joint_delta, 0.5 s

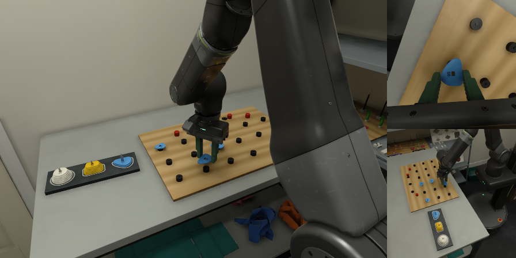R joints -8 40 99 0 42 -119, 505 0 65, 0 0 -100, 79 61 0, 37. Torso joints 447. Base. Camera -32 250 519, 80 -31 -52, -37 -93 -2

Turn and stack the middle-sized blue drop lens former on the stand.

R486497484500521514495 B500500500
